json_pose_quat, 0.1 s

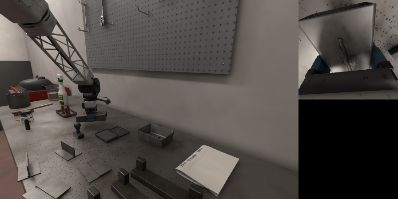R 658 497 952, 0 0 -100, -60 -80 0, 80. Camera 266 -311 1266, 72 65 -24, 67 -74 0
{"arm": {"position": [0.658, 0.497, 0.952], "rotation": [0.001, -0.948, 0.318, -0.001], "gripper": 0.080}}

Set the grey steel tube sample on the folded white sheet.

{"arm": {"position": [0.660, 0.489, 1.009], "rotation": [0.002, -0.948, 0.318, -0.001], "gripper": 0.070}}
